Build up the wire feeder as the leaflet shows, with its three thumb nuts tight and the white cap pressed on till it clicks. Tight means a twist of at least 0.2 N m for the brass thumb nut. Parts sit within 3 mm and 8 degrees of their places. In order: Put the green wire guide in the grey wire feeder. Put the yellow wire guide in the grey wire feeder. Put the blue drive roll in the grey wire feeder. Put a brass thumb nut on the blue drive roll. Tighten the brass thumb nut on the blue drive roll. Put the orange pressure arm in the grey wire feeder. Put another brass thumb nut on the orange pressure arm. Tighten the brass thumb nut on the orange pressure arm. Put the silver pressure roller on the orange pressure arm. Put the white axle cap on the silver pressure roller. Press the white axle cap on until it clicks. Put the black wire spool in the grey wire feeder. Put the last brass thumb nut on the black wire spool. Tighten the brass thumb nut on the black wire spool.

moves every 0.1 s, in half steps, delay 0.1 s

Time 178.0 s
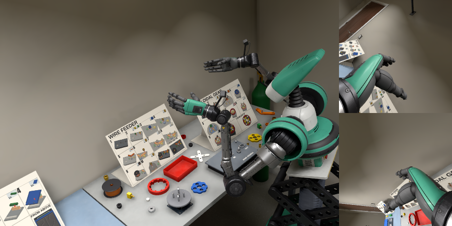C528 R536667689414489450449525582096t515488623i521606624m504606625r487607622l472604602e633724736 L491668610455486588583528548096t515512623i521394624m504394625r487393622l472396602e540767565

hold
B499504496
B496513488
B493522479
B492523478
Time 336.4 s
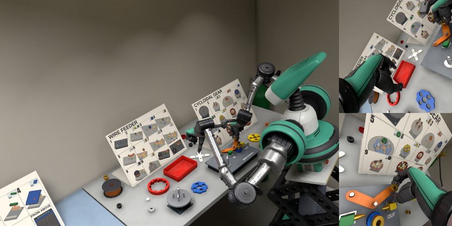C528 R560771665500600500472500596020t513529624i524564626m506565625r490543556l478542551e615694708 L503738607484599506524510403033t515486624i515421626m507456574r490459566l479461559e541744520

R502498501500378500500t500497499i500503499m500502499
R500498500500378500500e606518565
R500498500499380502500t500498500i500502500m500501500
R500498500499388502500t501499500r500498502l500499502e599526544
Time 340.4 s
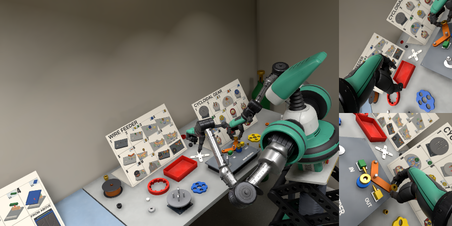C528 R560771665501600499413501548017t515531624i524562625m506562624r490543556l478542551e628704721 L503738607484599506524510403033t515486624i515421626m507456574r490459566l479461559e542744520

R499500497503624499500t502511497i499495499m500495499e390488430
R499500497503622499500t500501500i500499500m500499500e406454416
R498498499503578499500t500499500i500501500m500501500r500499500e449432428
R498498499503488499500t500498500i500501500m500501500e508442479
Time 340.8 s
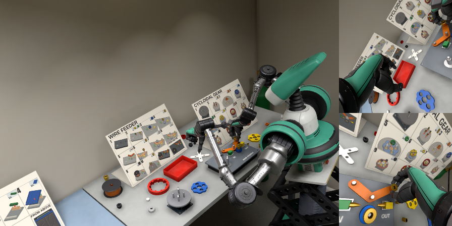C528 R560771665500600500479500598019t514530624i524563625m506563625r490543556l478542551e611696706 L503738607484599506524510403033t515486624i515421626m507456574r490459566l479461559e542743520

R500500500501414498500t501498500i500502500m500501500
R502498501500382500500t501497500i500503500m500502500
R502498501499378502500t500498500m500502499
R502500501499378502500i500501500
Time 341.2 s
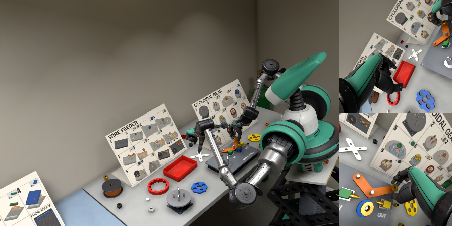C528 R560771665501600500428501570024t515527624i524566625m506566625r490542556l478542551e626694716 L503738607484599506524510403033t515486624i515421626m507456574r490459566l479461559e541744520

R503498499500384500500t500499500i500501500m500501500r500500503l501498504e606524552
R502498501500394500500m500501501r500499504l500499503
R500498500499402502500t500499500i499501500r500498507l501498506
R499500502497412501500t500499500i499501500l500499503
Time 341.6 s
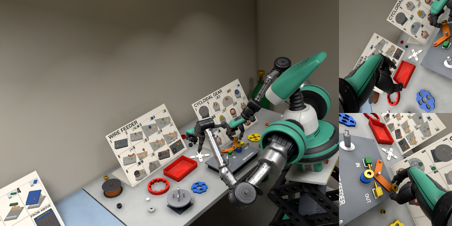C528 R561771665501600501400502496026t515526624i524567625m506568625r490541559l478541554e644699725 L503738607484599506524510403033t515486624i515421626m507456574r490459566l479461559e542744520

R498500504497420501500r500499505l500500503
R499500502497424501500r500500502l500500502
R497498501497420501500r500500502e494558513
R497498501498414499500e478590514
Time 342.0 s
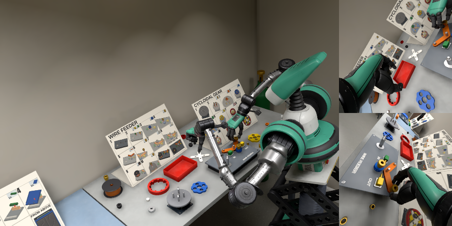C528 R560771665500600501419501441028t515526624i523568625m506568625r490540565l478540558e646706727 L503738607484599506524510403033t515486624i515421626m507456574r490459566l479461559e542744520

R501502503498410499500l501500501e462594506
R501502503500398500500 Le502494496
R500500500500386500500
R499496497501378498500
